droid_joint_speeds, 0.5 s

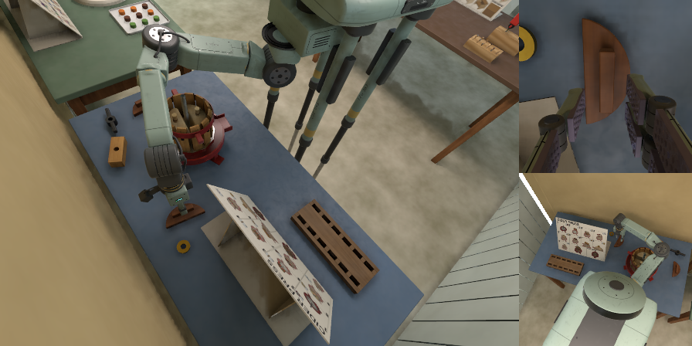R joints 23 102 -92 100 -79 86 78, 679 240 85, 0 0 -100, -2 -100 0, 36. Torso joints 621. Base. Camera 695 585 840, -33 -39 -86, -87 48 12

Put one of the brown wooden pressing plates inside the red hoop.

[-0.01, -0.08, -0.10, 0.02, -0.09, -0.09, 0.03, 0.70, 0.000, 0.000, 0.000, 0.000]
